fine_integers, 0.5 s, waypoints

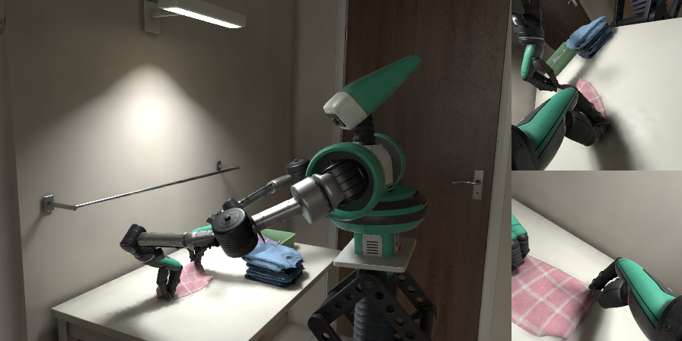R 565 63 878, 12 15 -98, 99 -5 11, 0, tips 16 41 124, 22 51 126, 7 50 126, -12 47 122, -28 49 109. L 530 250 837, -2 -4 -100, 35 94 -4, 0, tips 15 -30 123, 21 -44 123, 4 -45 125, -13 -47 122, -27 -49 109. Base. Camera -242 1321 1414, 42 -90 -15, -91 -42 1
56467,6344,87758,-22432,-21434,-2891,0,1611,4100,12406,2198,5143,12599,679,4973,12584,-1228,4685,12180,-2788,4866,10915,53006,24994,83655,-5568,-30793,642,0,1474,-3005,12341,2061,-4425,12336,429,-4545,12461,-1272,-4704,12174,-2723,-4883,10923,0,0,0

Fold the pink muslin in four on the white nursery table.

56461,6341,87766,-22438,-21434,-2892,0,2041,7851,10225,1867,2914,11446,484,3794,11944,-1227,4706,12177,-2791,4939,10913,53252,25081,85411,-5355,-30829,647,0,1586,-4140,12028,2022,-3961,12165,457,-4252,12308,-1271,-4776,12172,-2726,-4954,10921,0,1,2
